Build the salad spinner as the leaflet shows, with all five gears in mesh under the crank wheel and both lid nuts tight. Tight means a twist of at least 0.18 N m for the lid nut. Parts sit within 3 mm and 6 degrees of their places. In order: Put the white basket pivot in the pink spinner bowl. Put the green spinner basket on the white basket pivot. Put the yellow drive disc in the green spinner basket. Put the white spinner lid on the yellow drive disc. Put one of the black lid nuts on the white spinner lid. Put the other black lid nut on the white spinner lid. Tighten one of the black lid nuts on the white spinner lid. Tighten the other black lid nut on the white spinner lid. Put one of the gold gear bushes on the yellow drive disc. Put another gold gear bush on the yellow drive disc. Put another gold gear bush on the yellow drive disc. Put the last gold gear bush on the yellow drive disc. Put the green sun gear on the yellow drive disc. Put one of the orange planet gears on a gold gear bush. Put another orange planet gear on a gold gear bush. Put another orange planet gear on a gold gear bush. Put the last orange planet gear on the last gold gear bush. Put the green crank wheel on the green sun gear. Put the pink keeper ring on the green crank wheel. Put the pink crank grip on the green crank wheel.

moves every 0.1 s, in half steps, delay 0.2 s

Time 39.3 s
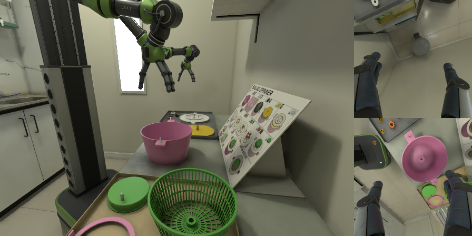C517 R477515403500600500584500445126t500425646i512574647m488574647e414430419 L516522601500600500416500555126t500575645i512426647m488426647e449463560

R492496500 L496498499
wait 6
L497496500
hold
Rt500501500i500499500m500499500 Lt500499500i500501500m500501500
R493498496499504499500t500509500i500491500m500491500 L503500494501496496500t500491500i500509500m500509500
R491502486497510497500t500512500i500488500m500488500 L509502487501492490500t500488500i500512500m500512500
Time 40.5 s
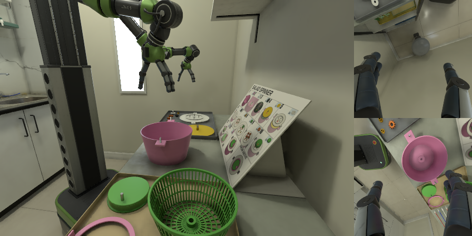C517 R477515403500600500584500445126t500425646i512574647m488574647e415429419 L516522601500600500416500555126t500575645i512426647m488426647e449463560

R487506472496518496500t500511500i500489500m500489500 L519506474502484483500t500489500i500511500m500511500
R484510458494526495500t500510499i500490499m500490499 L527508462503476476500t500489500i500511500m500511500
R482512448493534493500t500511500i500489500m500489500 L533508452504470471500t500489500i500511500m500511500
R480512444493538493500t500511500i500489500m500489500 L533508449503466470500t500489500i500511500m500511500
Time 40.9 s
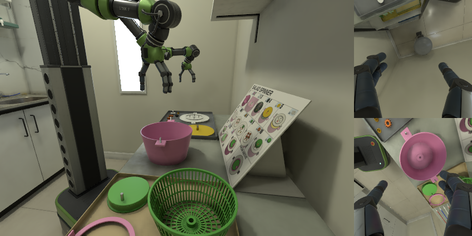C517 R477516400501600498580498440107t500437646i512561647m488561647e413432418 L518523598506600501413504550108t500563646i512438647m488438647e449463559

R479512446493538493500t500512500i500488500m500488500 L534506447500464470500t500489500i500511500m500511500
R476510446491538495500t500511498i500489497m500489497 L530504449497462470500t500489500i500511500m500511500
R474510449493538496500t500511494i500489493m500489493 L526502448496462472500t500489500i500511500m500511500
R472510450494538495500t500512488i500488487m500488487 L523500448497460473500t500489500i500512500m500512500
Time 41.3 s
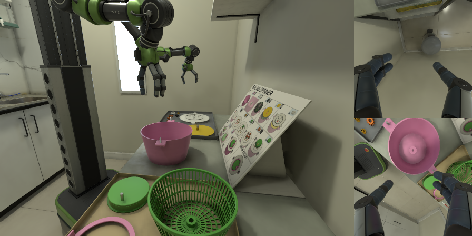C517 R475518391503600494565493425081t500450646i512548647m488548647e407439415 L525525590522597506407519532082t500550646i512451647m488451647e447466556

R472510450496538496500t500512485i500488486m500488486 L517500445495460476500t500489500i500512500m500512500
R469510450496538496500t500511489i500489490m500489490 L514498446493458478500t500488500i500512500m500512500
R468508452496538496500t500511494i500490495m500490495 L510498444492458479500t500488500i500512500m500512500
R464508454496538496500t500510498i500490499m500490499 L506498443491458481500t500487500i500513500m500513500
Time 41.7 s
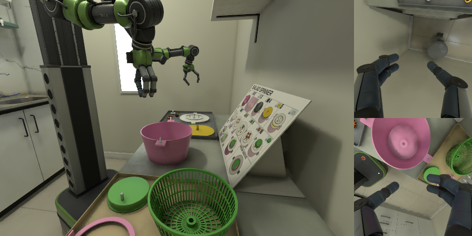C517 R471520383503599489547489413050t500466633i512532633m488532633e402445412 L529525581534593510406533510055t500537646i512464647m488464647e443469552

R464506456497538497500t500506500i500495500m500495500 L502498442489458482500t500487500i500513500m500513500
R463504458498540496500t500505500i500495500m500495500 L496498442488458486500t500497499i500502499m500502499
R461504459500540497500t500505498i500497499m500497499 L493496442487456488500t500491497i500507498m500507498
R460504461500540497500t500501500i500499500m500499500 L489496441484456491500t500495500i500505500m500505500
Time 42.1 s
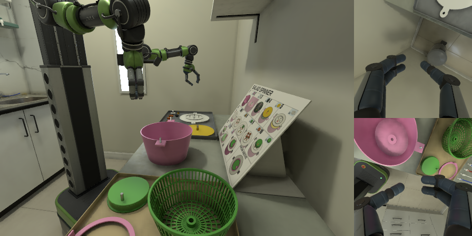C517 R466522375502599487527486405030t500476630i512523631m488523631e396450410 L531525572541590515411543486026t500522646i512479647m488479647e440471549

R457504464500538497500t500501500i500499500m500499500 L484496440484456494500t500491498i500507499m500507499
R457502467500538497500t500499501 L480496439483456495500t500486495i500511497m500511497
R456500468500538497500 L476496437483456498500t500501500i500500501m500500501
R456500471503540497500 L472496436482456499500t500496499i500504499m500504499
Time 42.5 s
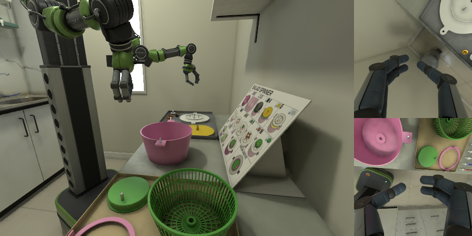C517 R460522369501599486504486401026t500478629i512521630m488521630e389455408 L530525562541589518420545460014t500515644i512484646m488484646e436474546

R455500472503540497500 L467496435482458502500t500508504i500496502m500496502
R453500474504538498500 L463496434480458504500
R451498477504538498500 L459496433479458508500t500505502
R454496479506538497500 L454494431479458511500
